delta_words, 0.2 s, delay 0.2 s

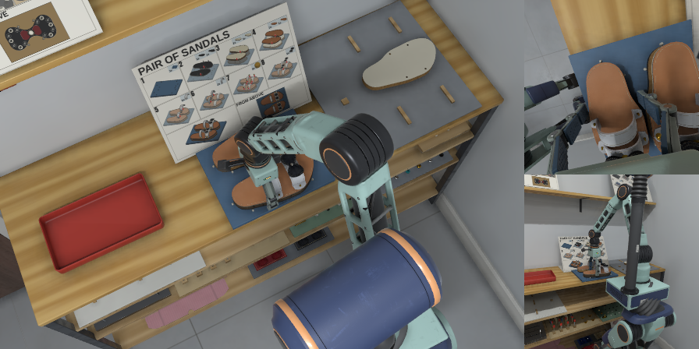R -70 1382 563, 0 100 0, -44 0 90, 106. Base. Camera 1428, -5 92 40, 100 5 0

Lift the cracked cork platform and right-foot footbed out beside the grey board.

R down 4 B500500500
